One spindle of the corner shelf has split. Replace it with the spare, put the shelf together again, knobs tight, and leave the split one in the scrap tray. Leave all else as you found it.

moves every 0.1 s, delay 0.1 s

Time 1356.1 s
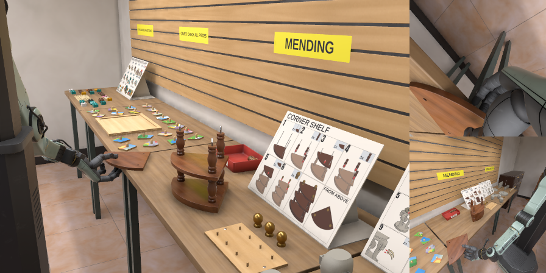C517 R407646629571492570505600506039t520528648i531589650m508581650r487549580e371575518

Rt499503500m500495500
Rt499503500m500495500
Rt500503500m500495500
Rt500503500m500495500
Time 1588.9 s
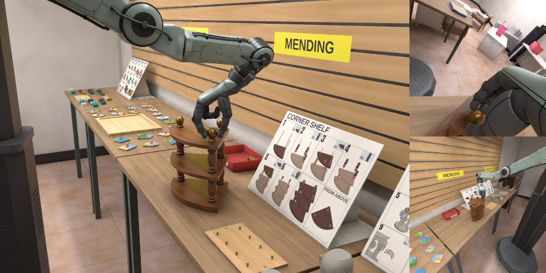C517 R505584531500600500403500522024t520534648i531577650m509578650r487549579e460507496

Rt501515496i499492497m499493497r500500498
Rt503528490i498486495m499487494r500500496
Rt503530489i498485495m499486494
Ri498485495m499486494r500500496
R499499500r500500497
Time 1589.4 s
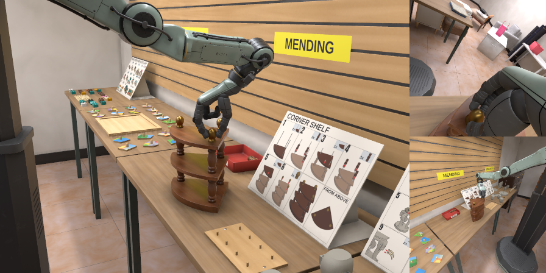C517 R505584531500600500403500522019t520538648i531575650m508576649r487549576e460507496

Rt502526491m499487495r500500497
Rt502523492i498488496m500490496r500501497
R499499500500503500500t502520494i498490497m500492497r500501497
R499499499500506500500t501517495i498491497m500493497r500501497
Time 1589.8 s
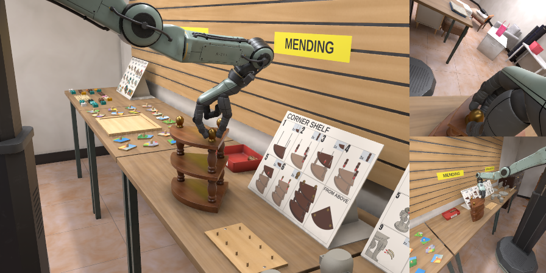C517 R505584531500600500403500523019t520537648i531574649m508575649r487549572e460507496

R500499499500511500500t501516496m500494498r500501497
R500499499500515500500t502515496i498492498
R500500500500517500500t502512497i499493498m500494498r500501498
R500500500500518500500t502509498i499495499m500496499r500501499
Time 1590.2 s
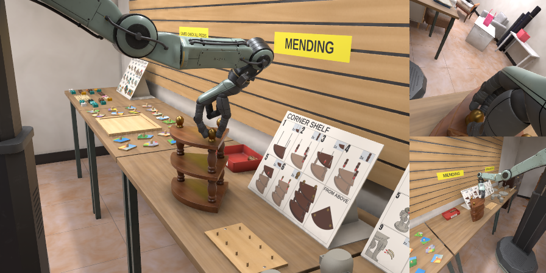C517 R505584531500600500409500541019t518537648i531574650m508576649r487550568e457513493

R500500499501518500500t502508498
R500500499501518500500t502507498
R499500500500518500500t502508498
R499500500500518500500t502506499i499496499m500497499
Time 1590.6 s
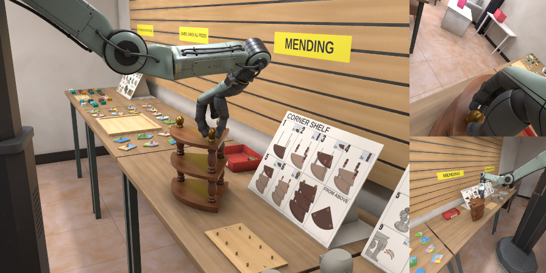C517 R505584531499600500424500565020t519537648i531575650m508576650r487551567e452522487

R500500500500518500500t502507498
R500500500500518500500
R499500499500518499500t502508498i499495498
R499500499500518499500m500496498
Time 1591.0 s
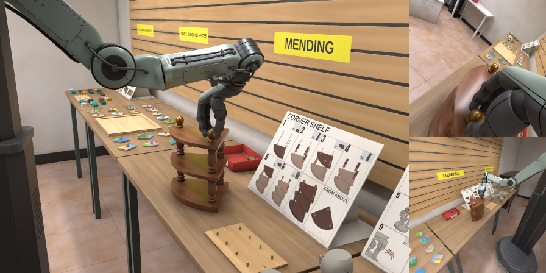C517 R504584531499600500445500583020t519536648i531575650m508576650r487551567e446530483

R500500500500518500500t502511498i499494498m500495498
R500500500501518500500t502514496i498492497m500493497
R499500500501518500500t502517495i498490497m500492497
R499500500500518500500i498491497
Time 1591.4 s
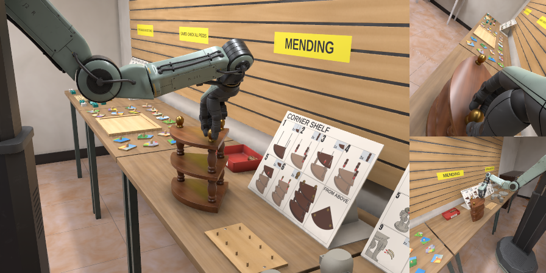C517 R504584531500600500470500596019t519537648i531575650m508576649r487551567e438537479

R500500500500518500500t503516495m500493497
R500500500500518500500t503515495
R499500500500518499500
R499500500500517499500
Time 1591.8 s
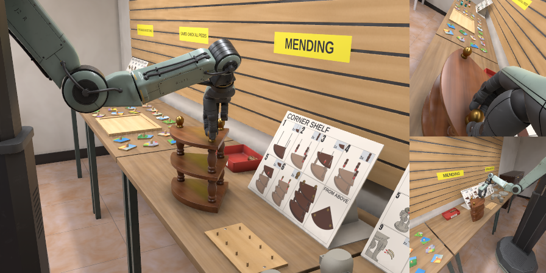C517 R504584531499600500498500600019t519537648i531575650m508576649r487551567e431542476

R499500500500517500500t503517495i498490497m500492497
R500499500500518500500t503519495i498489497m500491497
R500500500500518500500t503520494
R499500500500518500500
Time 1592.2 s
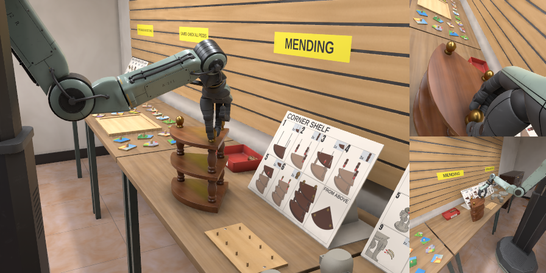C517 R504584531499600500526500597019t519537648i531574650m508576649r487551567e423547475

R499500500500518500500t503518495i498490497m499492497
R500500500500518499500t503515495i498492497m499493497
R500500500500518499500t503513496m500494497
R500500500500518500500t502512497i499493498m500495498
